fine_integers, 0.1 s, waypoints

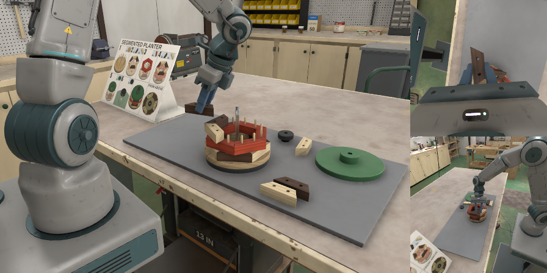R 450 86 159, -15 37 -92, 93 37 0, 27. Base. Camera -54 -531 426, 58 70 -41, 76 -65 -4
45005,8591,15868,-15670,-23025,-3226,2682,0,0,0

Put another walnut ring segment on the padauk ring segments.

45415,-3383,14727,-11901,-24882,-2461,1787,4,3,-4
